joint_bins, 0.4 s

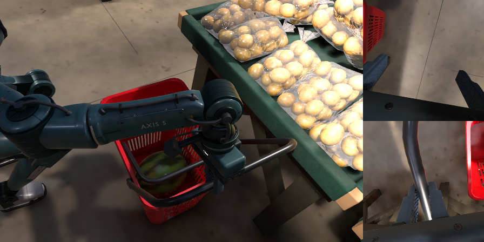R joints 119 66 -112 45 81 -95 -22, 446 -688 760, 1 -27 -96, 4 96 -27, 18. L joints 121 40 -93 93 115 -105 56, 441 182 839, 0 0 -100, 0 100 0, 110. Torso joints 58. Camera 222 -820 1271, 38 47 -79, 86 -50 11

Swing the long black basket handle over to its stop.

128 128 128 128 128 128 127 115 128 128 128 128 128 128 128 255 128
